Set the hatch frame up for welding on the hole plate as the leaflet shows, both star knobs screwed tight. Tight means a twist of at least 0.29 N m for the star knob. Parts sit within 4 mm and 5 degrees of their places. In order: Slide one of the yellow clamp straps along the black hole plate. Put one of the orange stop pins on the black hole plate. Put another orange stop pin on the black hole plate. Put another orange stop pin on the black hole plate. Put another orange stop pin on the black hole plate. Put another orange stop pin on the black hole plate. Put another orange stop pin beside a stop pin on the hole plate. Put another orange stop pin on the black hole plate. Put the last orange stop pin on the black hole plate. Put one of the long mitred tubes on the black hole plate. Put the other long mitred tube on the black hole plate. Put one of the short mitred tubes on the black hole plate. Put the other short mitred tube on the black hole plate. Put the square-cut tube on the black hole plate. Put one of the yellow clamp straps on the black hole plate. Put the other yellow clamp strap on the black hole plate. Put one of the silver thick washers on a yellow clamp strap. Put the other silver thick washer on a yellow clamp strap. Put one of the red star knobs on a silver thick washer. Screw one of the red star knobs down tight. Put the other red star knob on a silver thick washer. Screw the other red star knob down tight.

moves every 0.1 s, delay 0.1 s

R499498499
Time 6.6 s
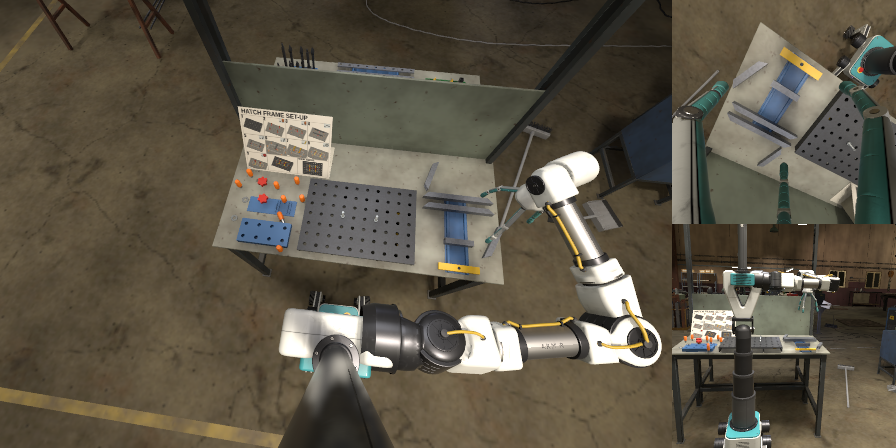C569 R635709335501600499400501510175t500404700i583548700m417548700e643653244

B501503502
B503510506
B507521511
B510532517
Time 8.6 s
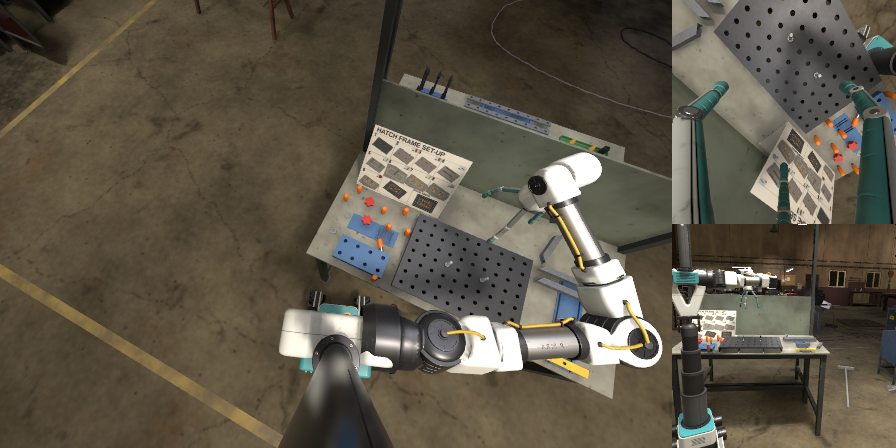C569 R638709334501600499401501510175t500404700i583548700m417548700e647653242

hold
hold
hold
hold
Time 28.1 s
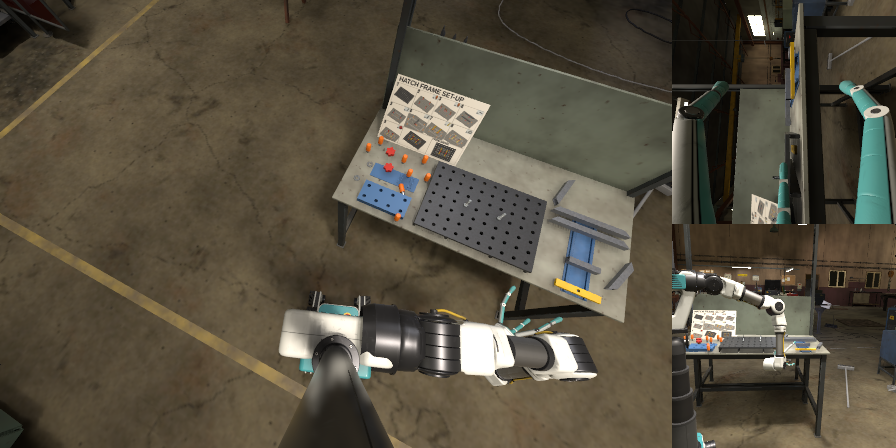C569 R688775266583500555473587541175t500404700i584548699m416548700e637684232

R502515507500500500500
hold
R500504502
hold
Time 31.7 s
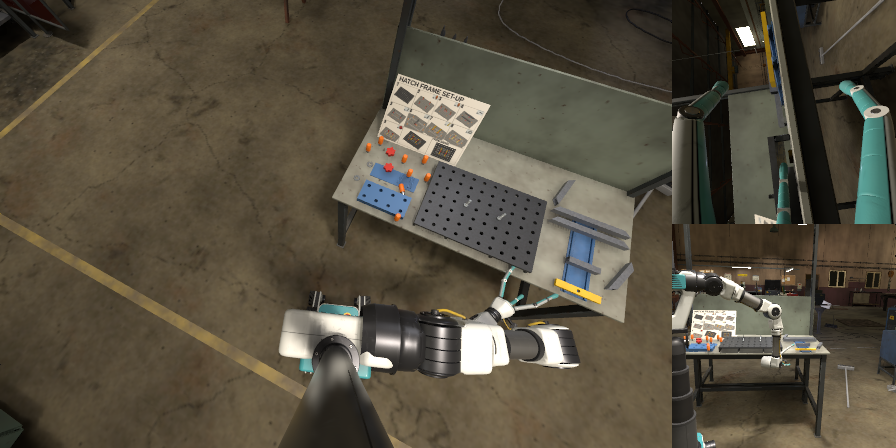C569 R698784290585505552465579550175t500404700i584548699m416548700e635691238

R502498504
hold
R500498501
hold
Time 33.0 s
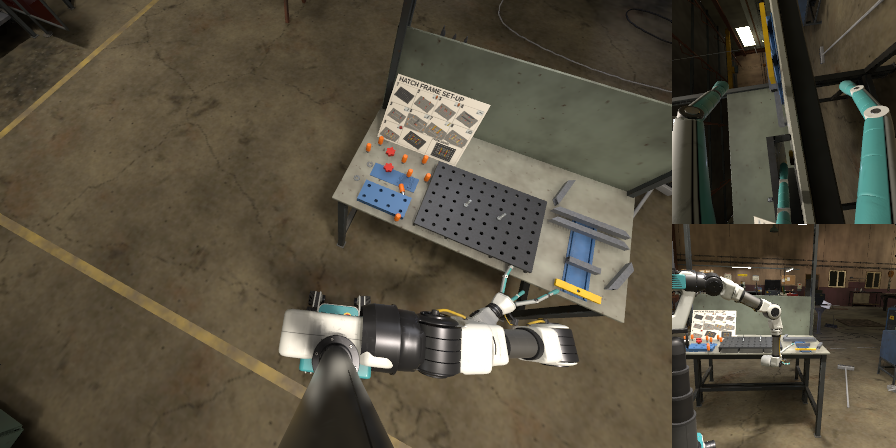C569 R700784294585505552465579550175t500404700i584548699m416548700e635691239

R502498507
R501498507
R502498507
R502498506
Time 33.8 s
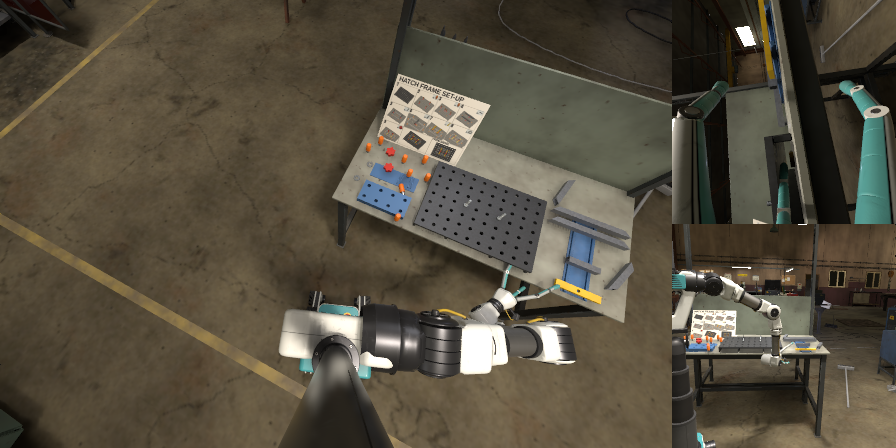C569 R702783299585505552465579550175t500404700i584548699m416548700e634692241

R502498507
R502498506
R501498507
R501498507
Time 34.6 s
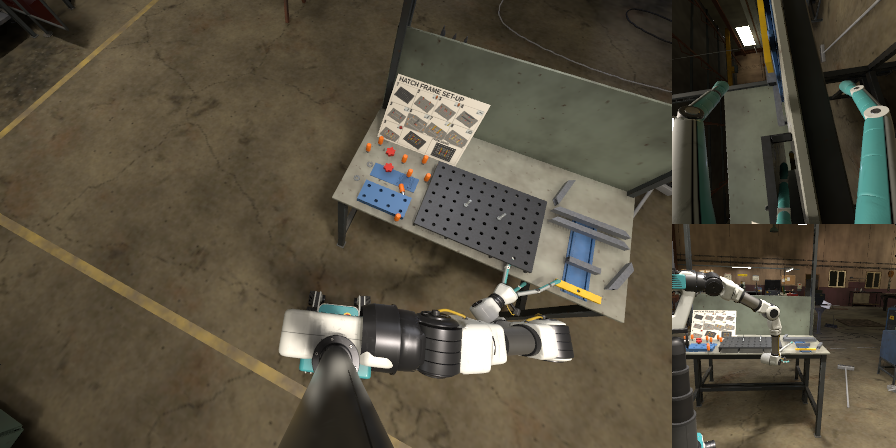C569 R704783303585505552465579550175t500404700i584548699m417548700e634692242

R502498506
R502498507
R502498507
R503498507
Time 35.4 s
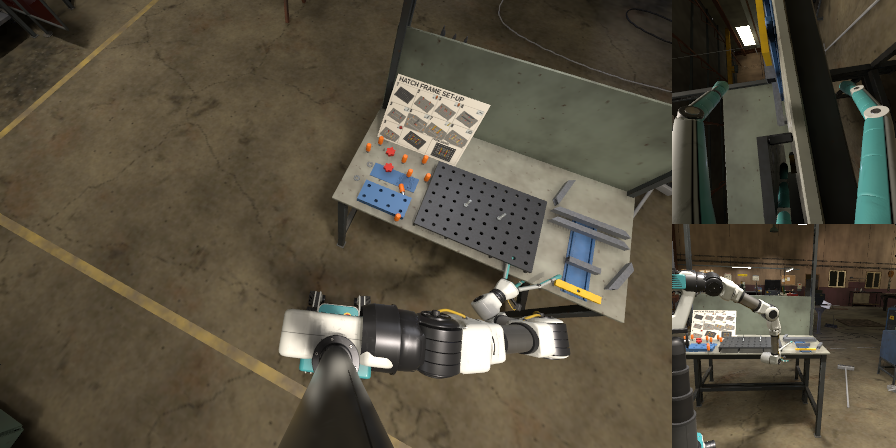C569 R706783308585505552465579550175t500404700i584548699m417548700e633694244

R502499506e497503507
R502499506
R501499506
hold
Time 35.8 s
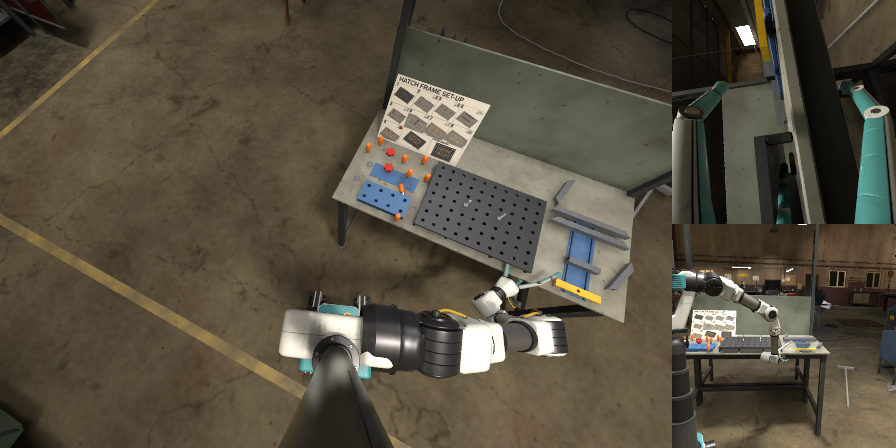C569 R707784311585505553465579550175t500404700i584548699m416548700e633694246

hold
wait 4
R499497498
hold
hold
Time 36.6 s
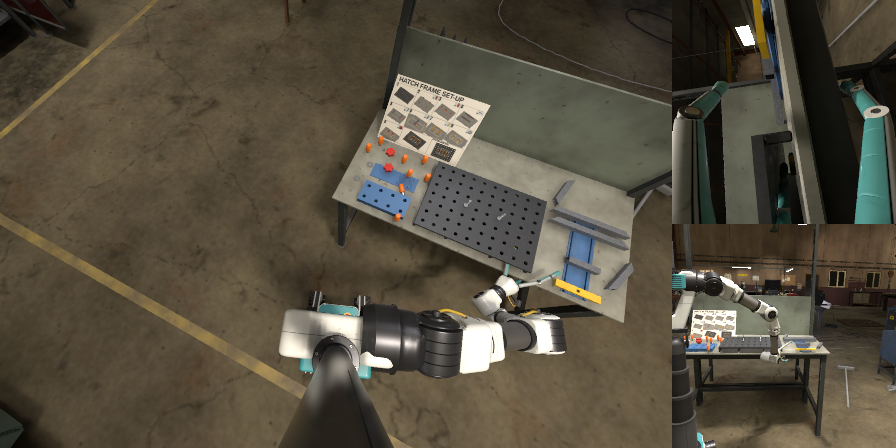C569 R707784311585505552465579550175t500404700i584548699m416548700e633694246

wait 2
R499499499
R499500499
R499501499
hold
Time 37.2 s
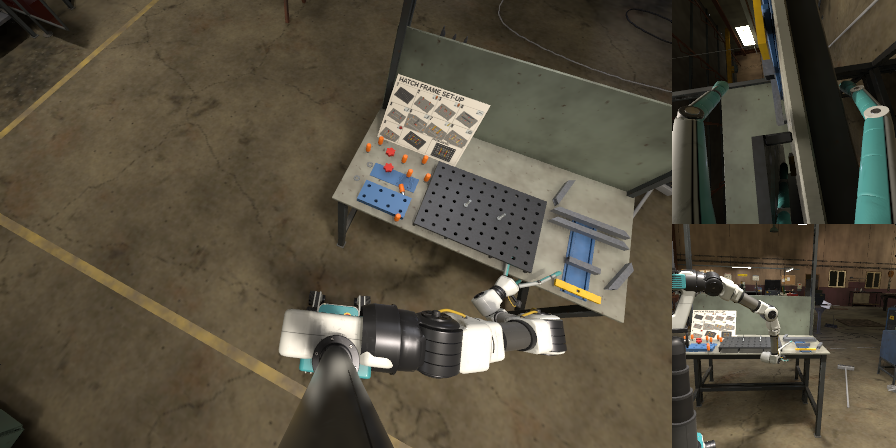C569 R707784311585505552465579550175t500404700i584548699m416548700e633695246

R499500499
hold
R498500499
hold
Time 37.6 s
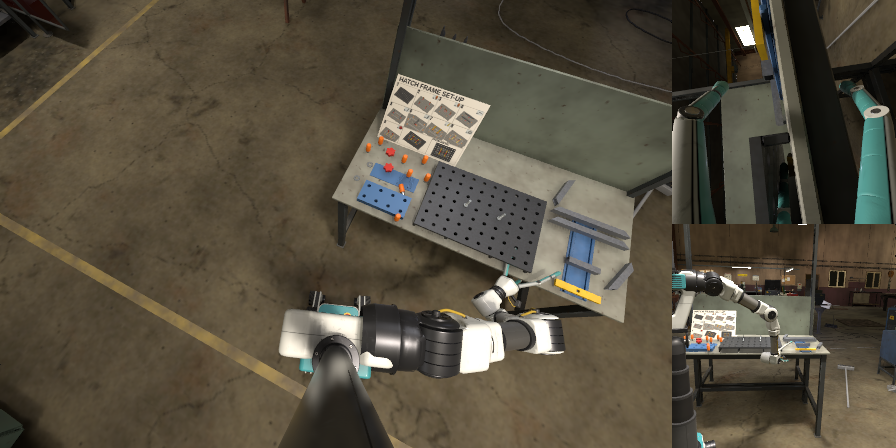C569 R707785311585505552465579550175t500404700i584548699m416548700e633695246

R499500499
R499500500
R499500500
R499500500
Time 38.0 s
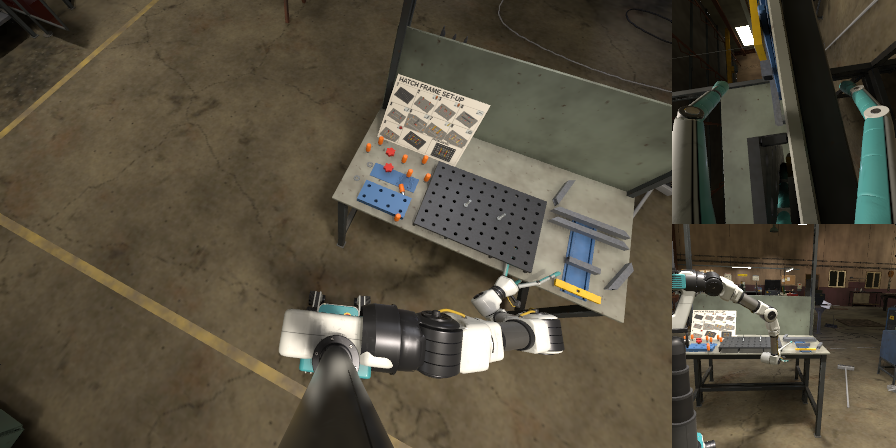C569 R707785311585505552465579550175t500404700i584548699m416548700e632696246

R499500500
R499501499
Rm501501500
Rm501502500
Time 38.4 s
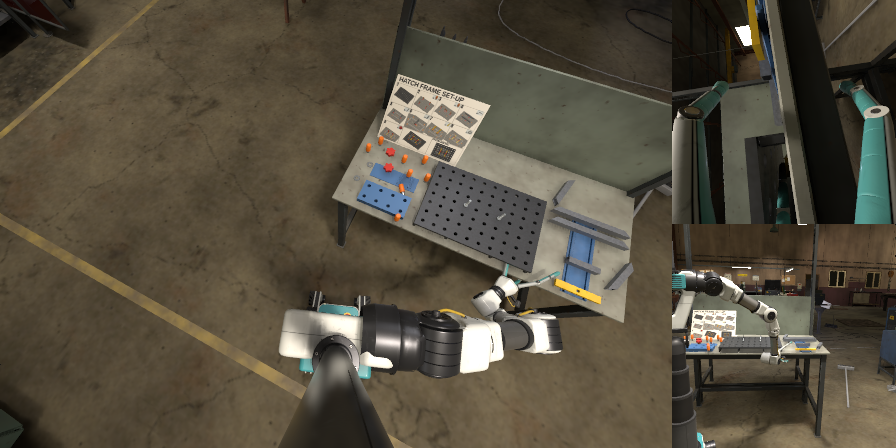C569 R708786311585505553465579550175t500404700i584548699m415547700e632696246

hold
R498500499m502503500
Rm503503500
hold
Rm503504500
hold
Rm504505500
hold
R499499499499500500500m504505500
R498499499498500501500m504505500
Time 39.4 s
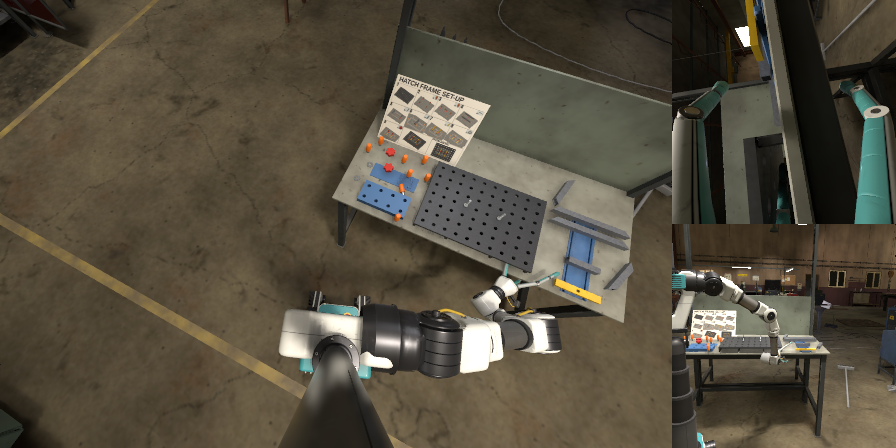C569 R708786311585505552465578551175t500404700i584548699m415547699e632697246

R498499499497500501500m504506500
R498499499496499501500m505506500
R499499499495499501500m505506501
R499499498495499501500
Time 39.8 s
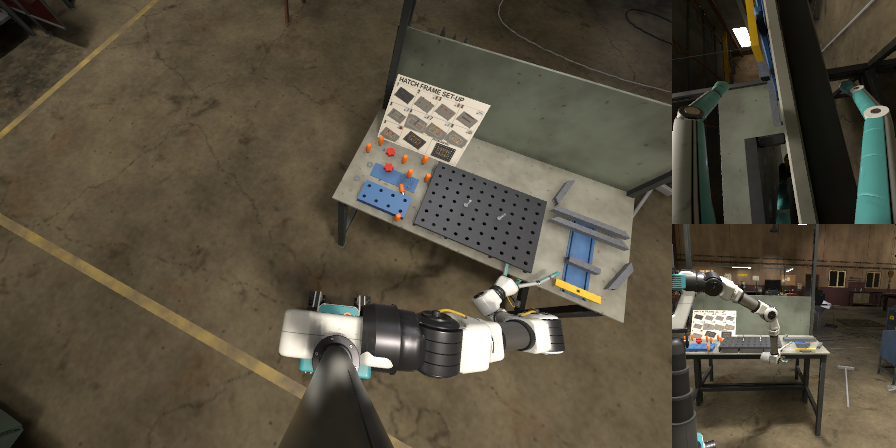C569 R708786311585507552463579549175t500404700i584548699m415547699e633695246

R499500498495500501500m506506501
R498500499495500501500m507506501
R498501499494500501500
R498501499494500501500m508507501
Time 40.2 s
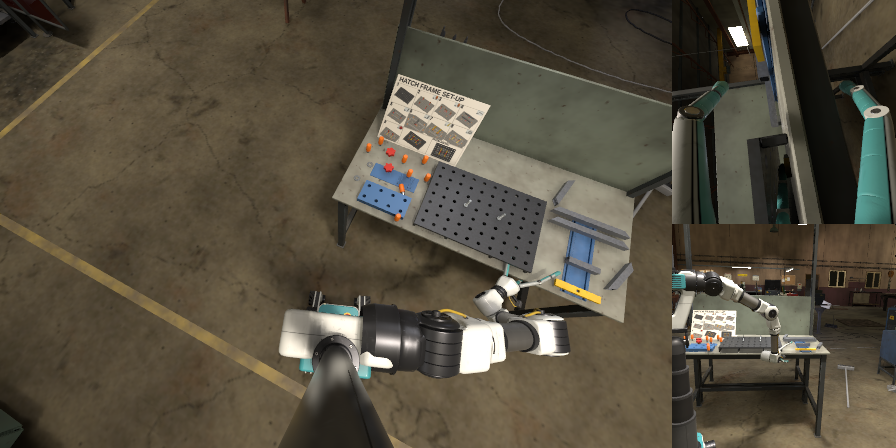C569 R708786311585511552462580547175t500404700i584548699m414547699e634693245

R498501499494500501500m509508501
hold
Rm511509501
Rm511510501
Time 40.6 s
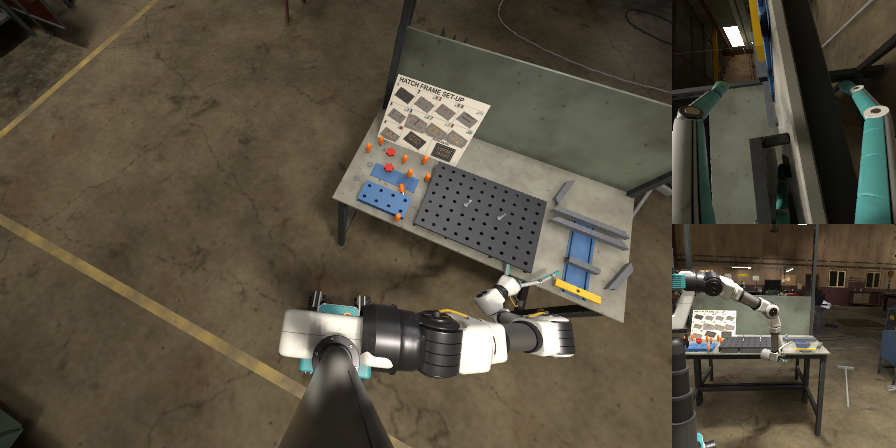C569 R708786311585514551460580544175t500404700i584548699m413546699e636690245

Rm512510501
Rm512511501
R498502499497499499500m513511502
Rm513512502
Rm514512502
hold
Rm514512501
R498503498
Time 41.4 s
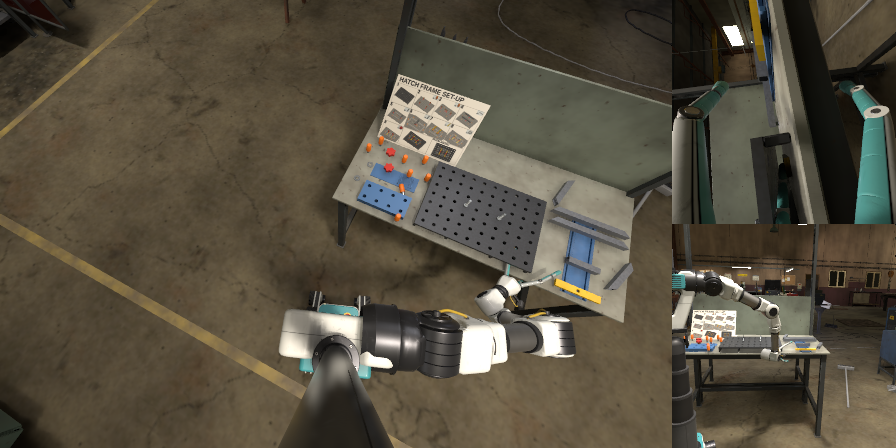C569 R708786311585514552460580544175t500404700i584548699m415547699e636690245

R498503497m515513501
R497503495
R496503493
R495503490m516513501
R494503488
R493503486
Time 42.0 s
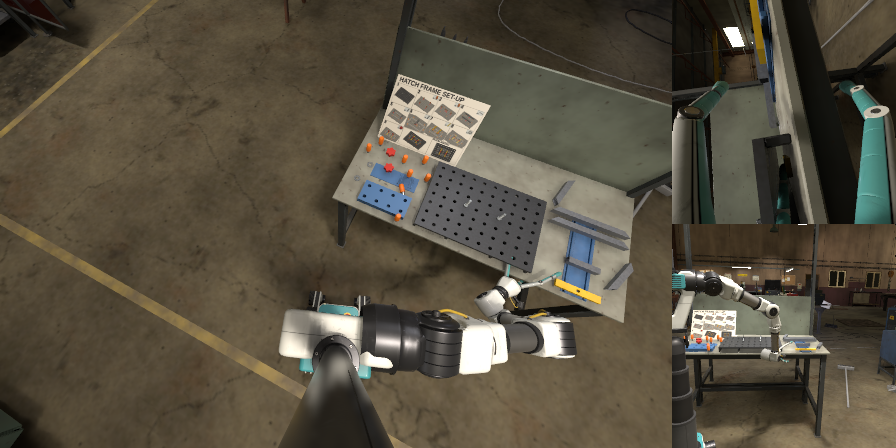C569 R708785309585513551460580545175t500404700i584548699m415548699e636690244

R492504486m517512502
R492504485
R492504485m518511502
R492504485
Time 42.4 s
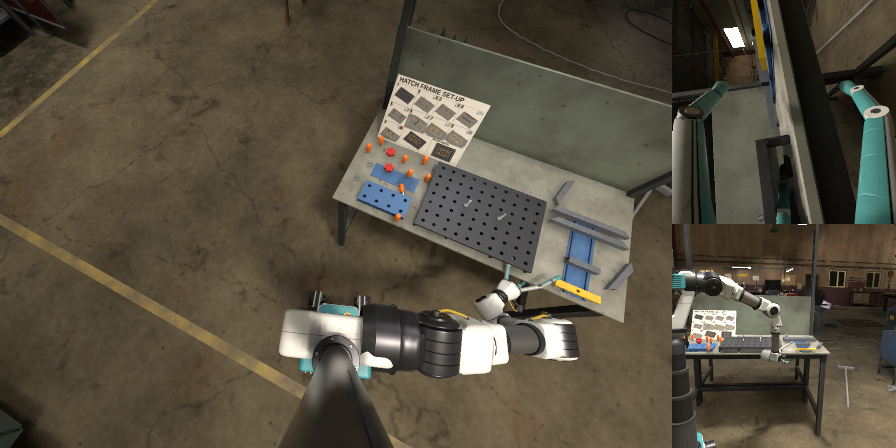C569 R706785305585513551460580545175t500404700i584548699m415549699e636689243

R493503486
R494503488m518512502
hold
hold
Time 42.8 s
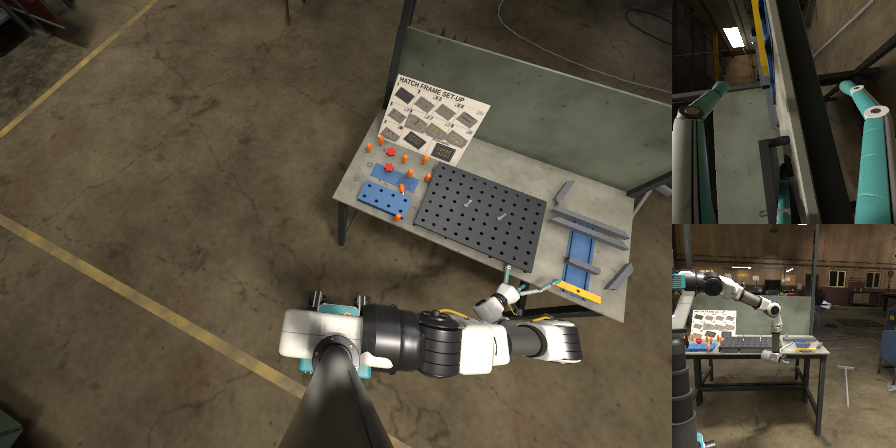C569 R705785302585513551460580545175t500404700i584548699m416549699e637688242

Rm518511502
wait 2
R497504495
R497504493
R495503490
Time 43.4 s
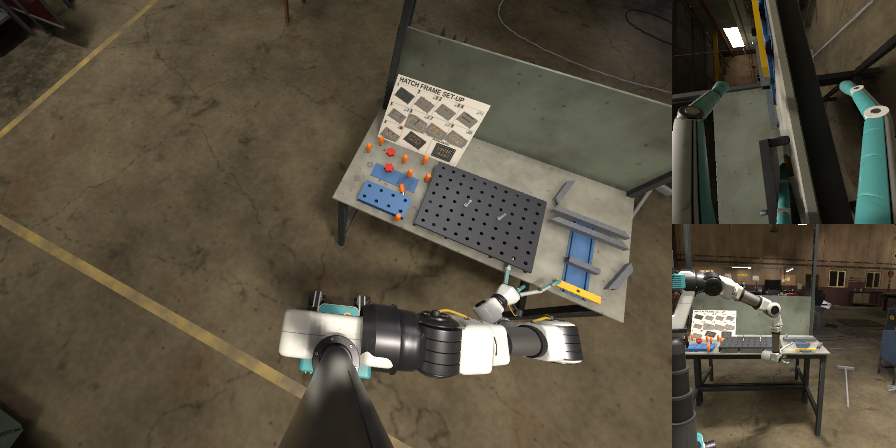C569 R705785302585513551460580545175t500404700i584548699m416548699e637688241

R494503487
R493503485
R492503482
R492503481
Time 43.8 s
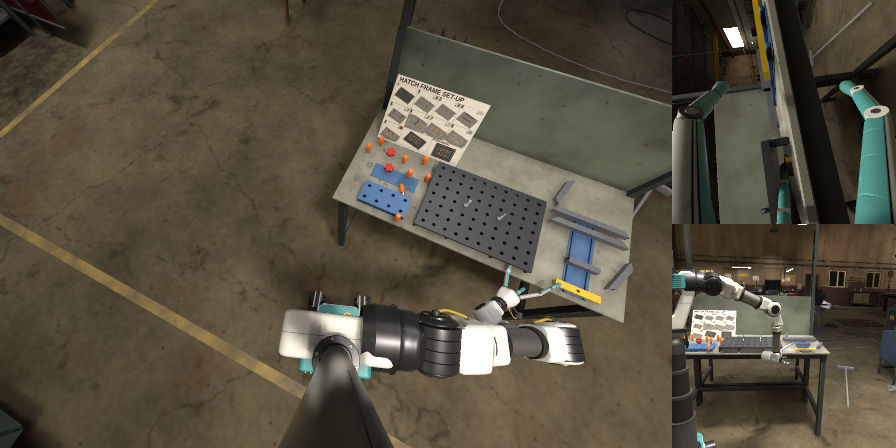C569 R704785298585513551460580545175t500404700i584548699m417549700e637687240

R492504479
R492503480
R491503480m517510501
R491503480
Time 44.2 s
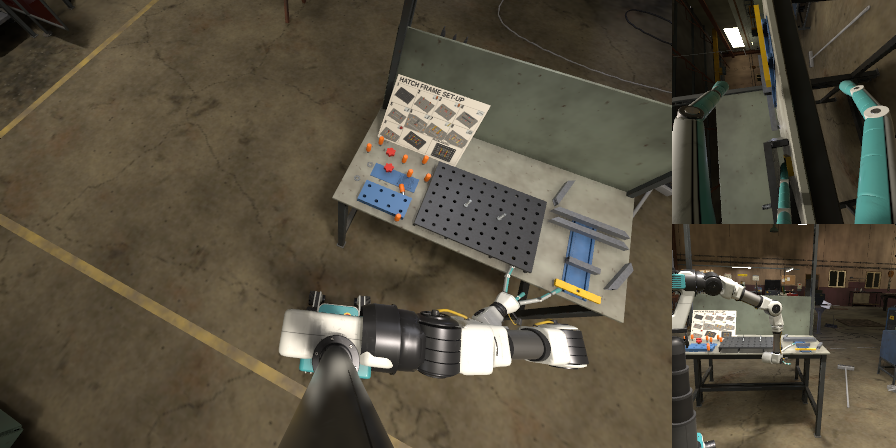C569 R702785293585513551460580545175t500404700i584548699m417549700e637686239

R491503480
R491503481
R491503481m515510502
R492503483
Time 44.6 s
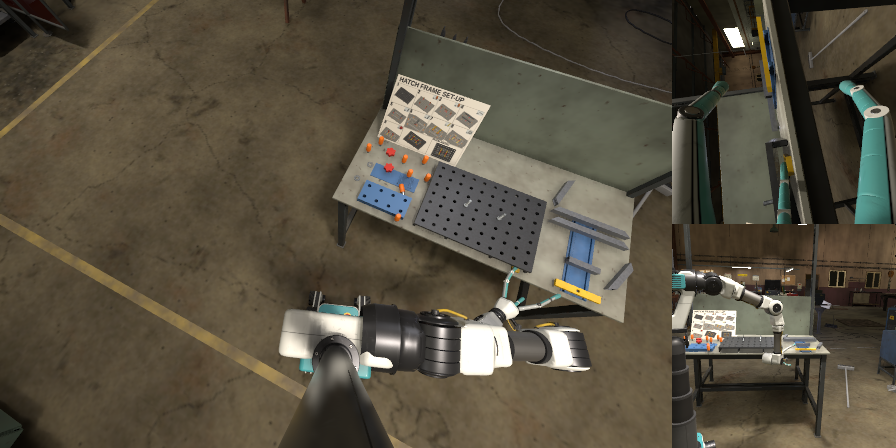C569 R700785288585514551460580545175t500404700i584548699m418548699e638685237

R493503485m514511502
R494503487
R495503489m514510501
R495502492498499498500m514510501
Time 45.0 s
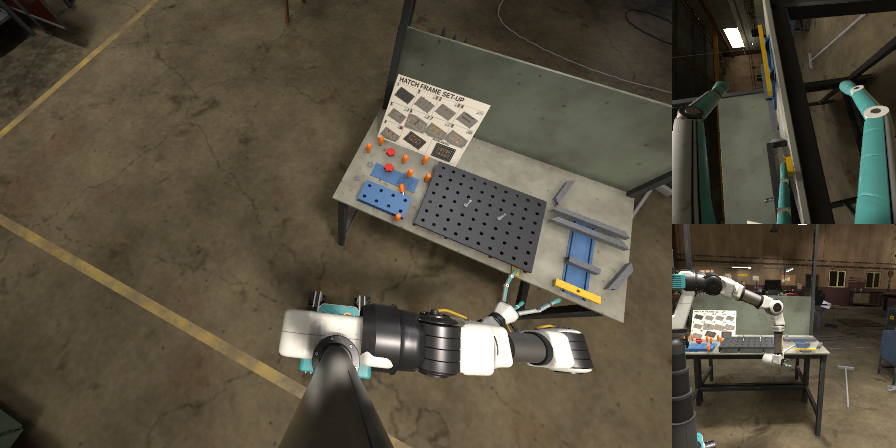C569 R698785283585514551460580545175t500404700i584548699m417549700e638685236

R496501495499499498500
R497500497501499497500
R498498497501499497500m513509501
R498498498502499497500m511508501
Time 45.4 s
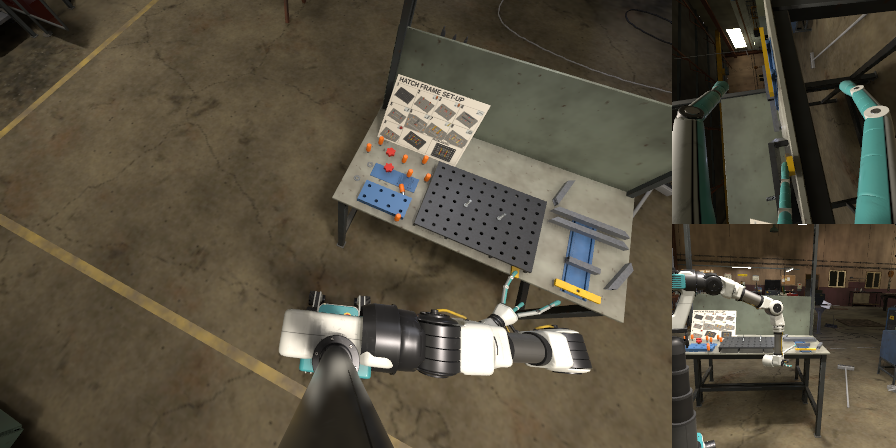C569 R698784282585511552461579547175t500404700i584548699m420551700e637686236

R499498499502499497500m510506501
R498498499502499497500m508505501
R498497499502499497500
R499497499
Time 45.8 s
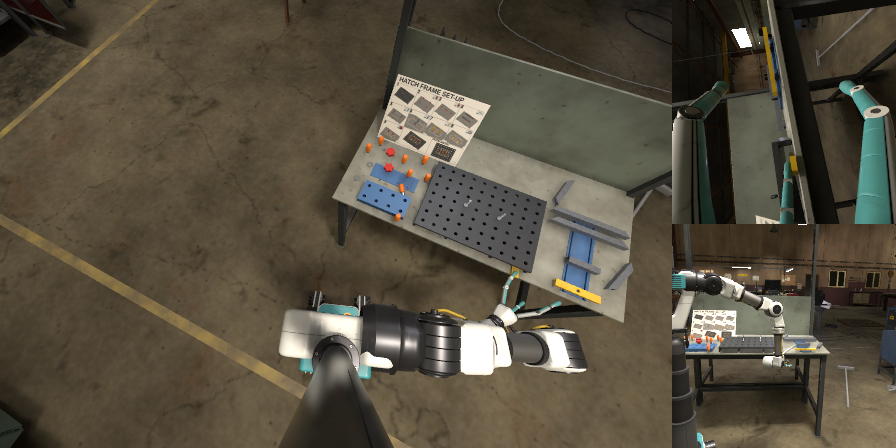C569 R698783282585507552463579550175t500404700i584548699m423554700e636688236

Rm504504500
R499498500m500499500
Rm499497500
R498498500500500499500m498496500
R499498500m499500500
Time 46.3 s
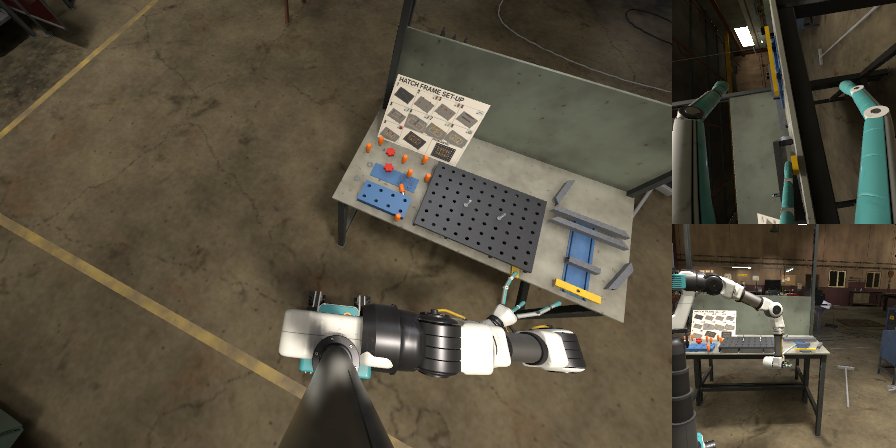C569 R697783282585506553464579550175t500404700i584548699m424554700e636689236

Rm494496499
Rm494496499
hold
hold
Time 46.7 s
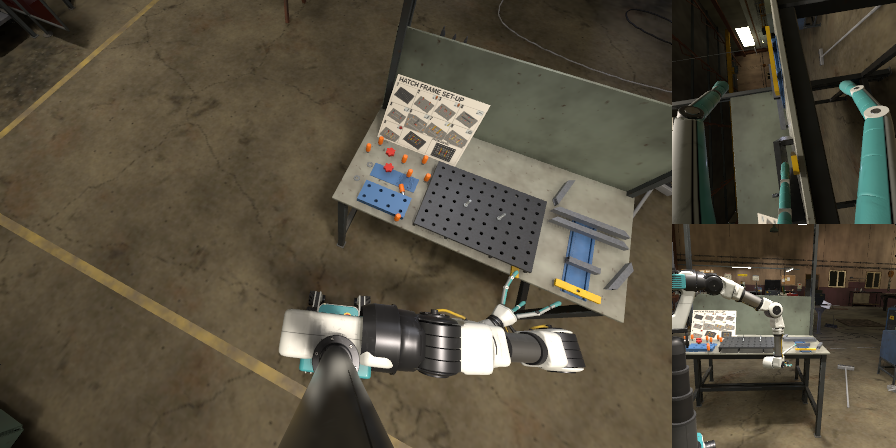C569 R697783282585505553464579550175t500404700i584548699m418549700e635689236

hold
Rm499500500
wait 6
R499500499
R499502500
R499503501
R499503503
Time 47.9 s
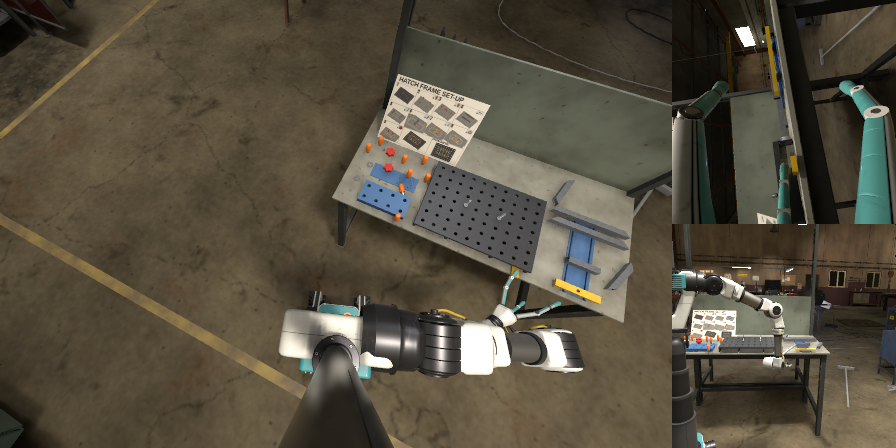C569 R697784283585505553464579550175t500404700i584548699m416549699e635690236

R500502505
R500500507
R500499507
R500499507e499502506
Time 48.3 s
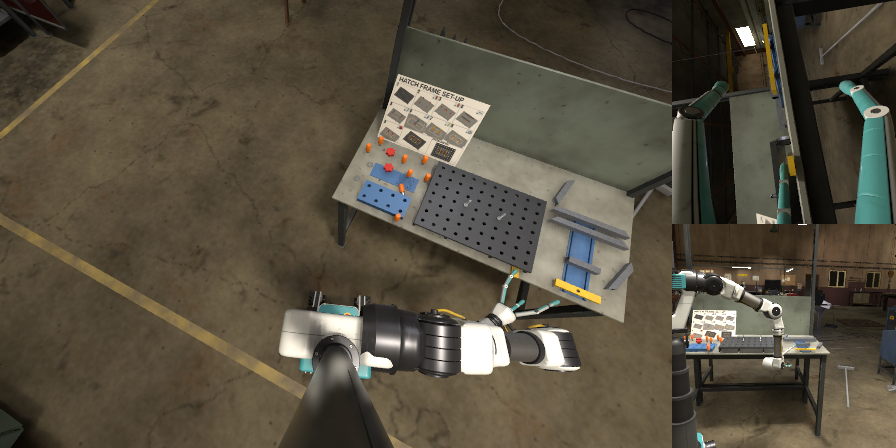C569 R698784284585505553464579550175t500404700i584548699m416549699e635691236

R501499507
R502499507
R502498507
R502498506
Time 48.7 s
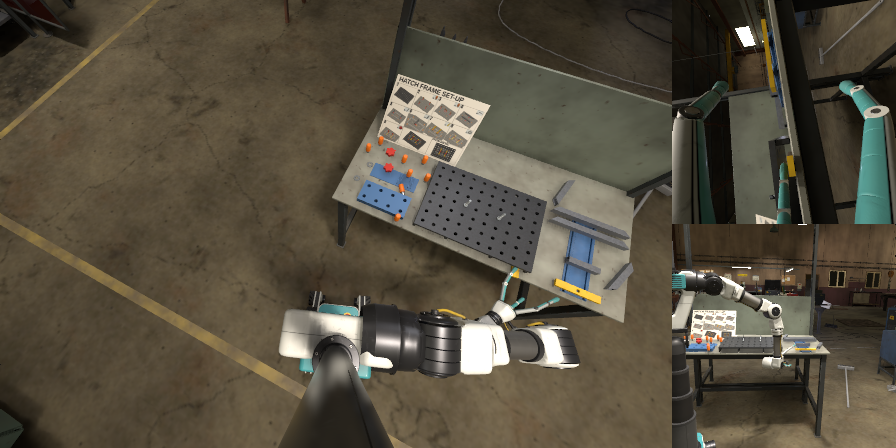C569 R698785287585505553464579550175t500404700i584548699m416549699e635691238

R502498507
R502498507
R501499507
R501499506
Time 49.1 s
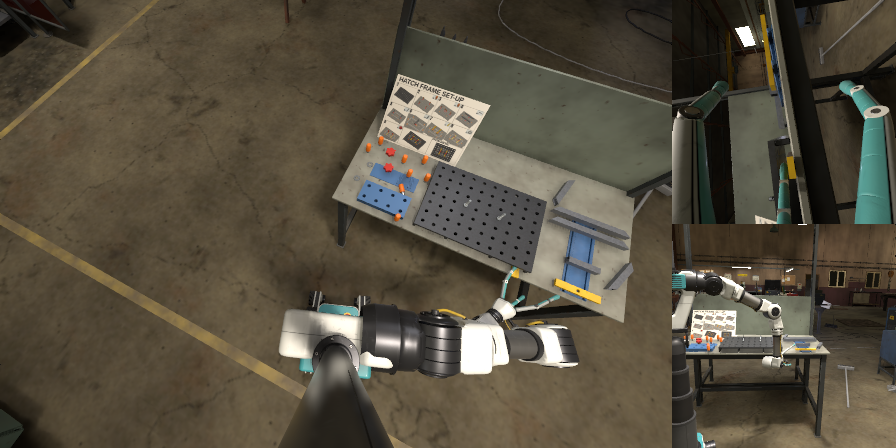C569 R699785289585505553464579550175t500404700i584548699m416549699e635691239

R501499506
R501498506
R501498507
R501498508
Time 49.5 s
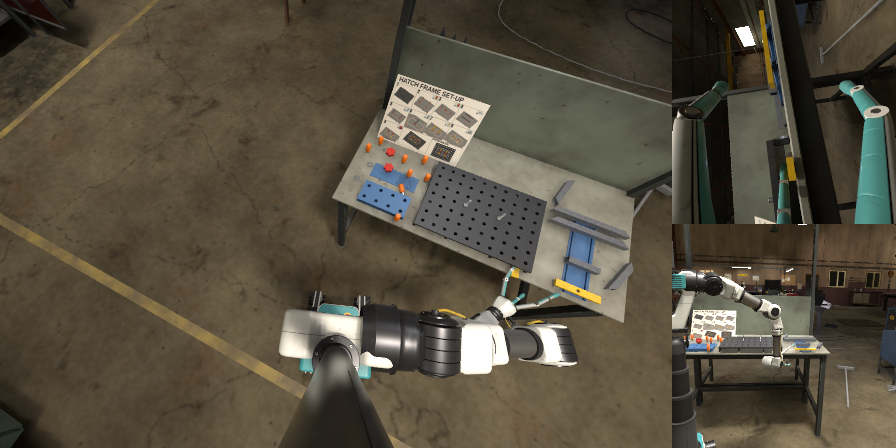C569 R700785291585505553464579550175t500404700i584548699m416549699e634691239

R502498508
R502499507
R501499506
hold
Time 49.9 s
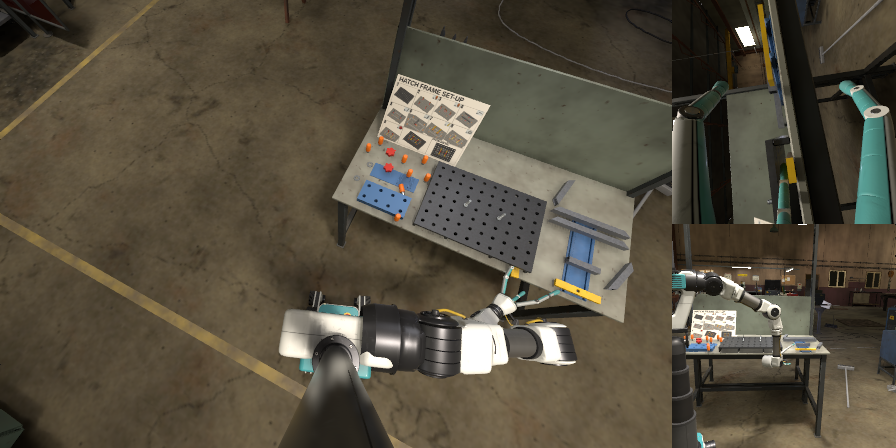C569 R701785293585505553464579550175t500404700i584548699m416549699e634692240

hold
R499498500
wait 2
R499499499499500501500
R499500499498500501500
R499500499497500501500
